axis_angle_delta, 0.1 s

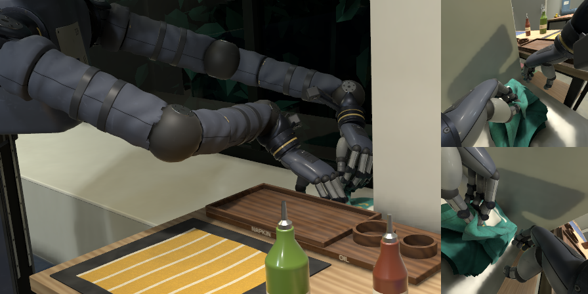R 590 3 115, 3 -8 -100, 92 -38 6, 50, tips 15 14 124, 21 79 125, 4 79 125, -13 80 122, -28 81 109. L 633 114 137, -32 -33 -89, -54 83 -12, 0, tips 17 -46 122, 22 -59 126, 3 -55 125, -12 -50 122, -28 -52 110. Base. Camera 645 -1367 652, -17 95 -27, 98 16 -7

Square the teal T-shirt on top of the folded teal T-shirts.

right position: 0.2 0.1 -1.8; rotation: -0.40 0.36 -0.84 3.0; gripper: 5.0; thumb: 0.0 0.0 0.0; index: 0.0 0.0 0.0; middle: 0.0 0.0 0.0; ring: 0.0 0.0 0.0; little: 0.0 0.0 0.0
left position: 0.0 -0.1 0.0; rotation: 0.60 0.55 -0.58 0.1; thumb: 0.0 -0.9 -0.4; index: -0.1 1.2 -0.4; middle: 0.0 0.3 -0.1; ring: 0.0 0.0 0.0; little: 0.0 0.0 0.0
base: 0.0 0.0 0.0
